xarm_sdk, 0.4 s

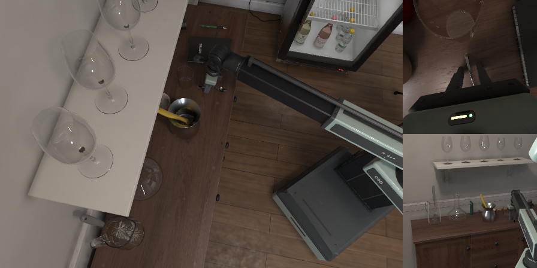R 437 -810 14, 10 -10 -99, -70 -71 0, 36. Camera 864 -255 1222, -21 -29 -93, -83 56 1
arm.set_servo_cartesian([436.9, -810.4, 13.9, 179.9, -8.1, -44.6])
arm.set_gripper_position(278)

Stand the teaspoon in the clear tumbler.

arm.set_servo_cartesian([436.9, -810.4, 14.5, 179.9, -8.1, -44.6])
arm.set_gripper_position(0)
